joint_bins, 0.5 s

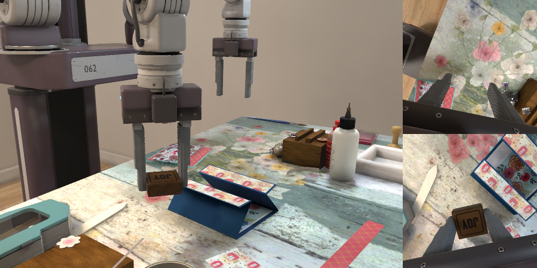R joints 12 54 83 0 43 31, 497 -277 91, 0 0 -100, 67 74 0, 51. L joints 4 24 130 0 26 -81, 348 209 147, 0 0 -100, 97 23 0, 68. Torso joints 655. Camera 847 -692 315, -54 80 -27, 83 56 0

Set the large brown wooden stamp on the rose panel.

116 112 158 128 113 140 102 128 128 128 128 128 128 157 128
